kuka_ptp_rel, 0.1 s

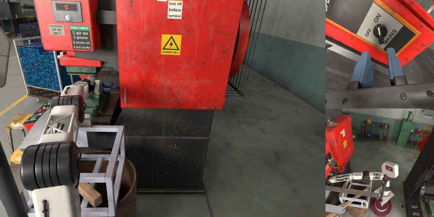R joints -56 11 67 27 -87 101 151, 718 717 1161, 71 -71 0, -50 -50 -71, 26. Camera -93 -522 1714, 68 59 -44, 67 -74 5

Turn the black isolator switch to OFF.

PTP_REL {A1 0.07, A2 -0.21, A3 0.70, A4 -0.73, A5 -0.07, A6 -0.06, A7 -0.25}
